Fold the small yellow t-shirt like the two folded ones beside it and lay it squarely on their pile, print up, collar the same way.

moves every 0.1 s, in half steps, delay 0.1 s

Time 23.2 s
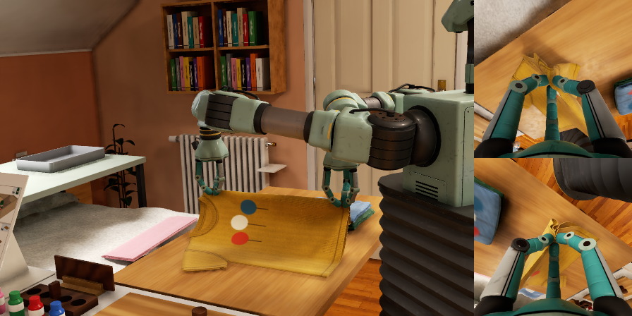C512 R561605599501600503455503411006t500493646i509508647m490508647e617552638 L478605642501600503545497589007t500508646i510491647m490491647e492542571

R516418516504488498500 L501416487505488499500
R517416522505486499500 L502416485505486499500
R521416527507484497500 L503416483504484498500
R526418531507484497500e526438504 L506416482505484496500
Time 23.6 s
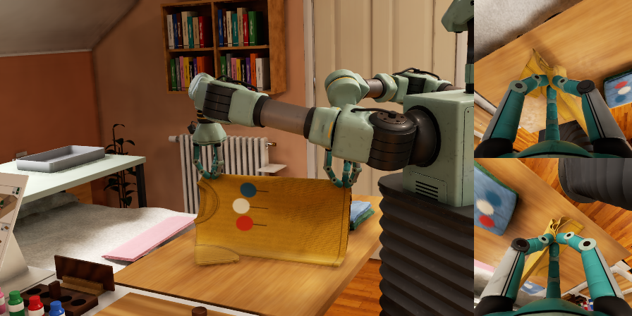C512 R563593602502600505460506408006t500493646i509508647m490508647e619542638 L477593640502600506540494592007t500508646i510491647m490491647e492536567

R526420534507484497500e530438504 L508418482507484497500
R527422537507484497500 L508420482507484497500
R528424540507484497500 L510424483505484499500
R528426542507484497500 L510426483505482499500
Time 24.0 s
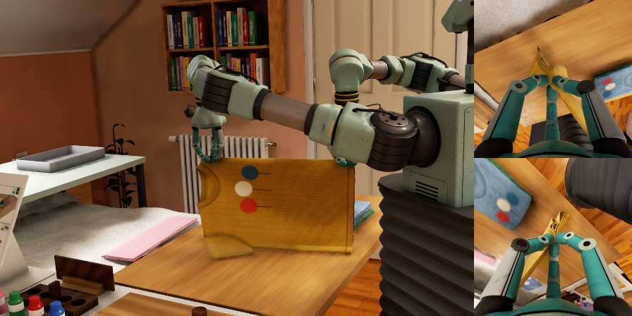C512 R567581607503600509468509406006t500493646i509508647m490508647e623531639 L478581638503600509531490594007t500508646i510491647m490491647e492530564

R528428542507482500500 L512428484507480500500
R528430547507480500500 L515430483507480500500
R529432550507478500500 L515432483508478498500
R529434552508478498500 L518434481508478498500
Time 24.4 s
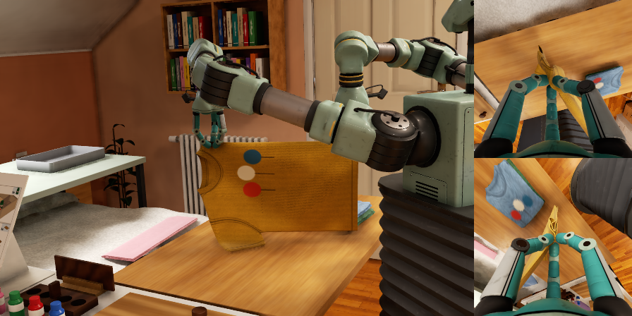C512 R571570614502599513478513403006t500493646i509508647m490508647e630521639 L479570635502599513522487597007t500507646i510491647m490491647e492526560

R532436556508478498500 L520434482508478498500
R531438558508478498500 L523436481507478500500
R533440559508476498500 L525440482507478500500
R532442561508476498500 L525442482507478500500
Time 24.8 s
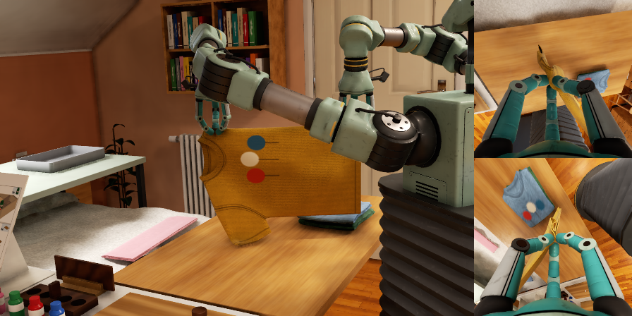C512 R575560623502599517490517402006t500493646i509508647m490508647e638513639 L482560633501598518510482598007t500507645i510491647m490491647e491522556

R532446563510476499500 L526446483508478498500
R532448563509478501500 L528448484508476498500
R533450566509478501500 L531452486509476501500
R532452568509476501500 L535452488509476501500
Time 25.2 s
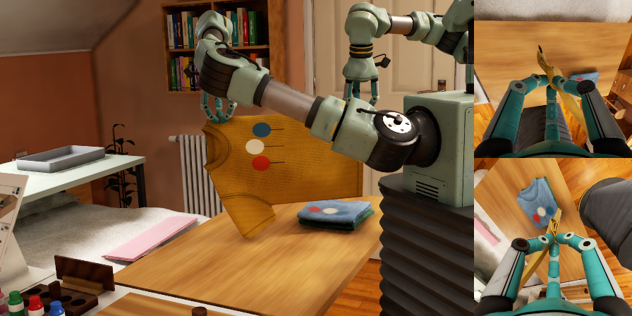C512 R579552633500598521502521402006t500493646i509508647m490508647e646506639 L485552631500598522498478598007t500507645i510491647m490491647e492519552

R533456570511476502500 L540454491509476501500
R532460572511476502500 L544458493509476501500
R531464569511476502500 L544464496509476501500
R530470567509478501500 L543470495508478502500
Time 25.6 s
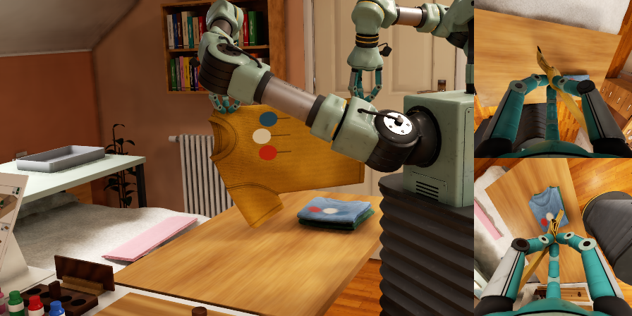C512 R584546644496596526515526405006t500493646i509508647m490508647e654503639 L491546630496596526485473595007t500507645i510491647m490491647e492517549

R528476563509480501500 L541476497508480502500
R524482558508482502500 L537482496508482502500
R522486553508482502500 L536484498508482502500
R519488546508484502500 L533488499506484501500
